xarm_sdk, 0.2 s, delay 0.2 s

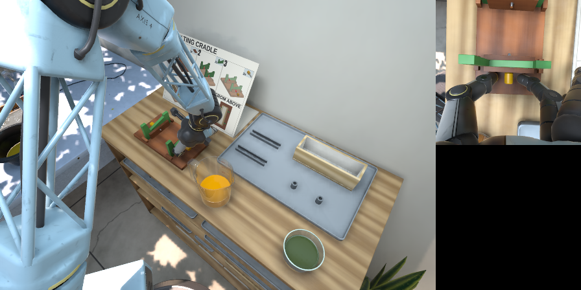R 582 -271 48, 33 24 -91, 60 -80 0, 38, tips 0 -34 176, 30 124 157, 0 27 178, -30 124 157. Base. Camera -10 -265 756, 62 -13 -78, -25 -97 -4
arm.set_servo_cartesian([581.6, -271.1, 47.8, -179.9, -24.0, 36.6])
arm.set_gripper_position(212)
arm.move_thumb(0.0, -33.8, 176.5)
arm.move_index(30.3, 124.2, 157.3)
arm.move_middle(0.0, 27.4, 177.7)
arm.move_ring(-30.3, 124.1, 157.2)
base.move(0.0, 0.0, 0.0)

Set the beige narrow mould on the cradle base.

arm.set_servo_cartesian([573.1, -289.9, 107.0, -180.1, -17.9, 36.6])
arm.set_gripper_position(247)
arm.move_thumb(0.0, -35.7, 175.6)
arm.move_index(30.3, 124.3, 157.3)
arm.move_middle(0.0, 31.5, 177.9)
arm.move_ring(-30.3, 124.4, 156.9)
base.move(0.2, 0.0, 0.0)
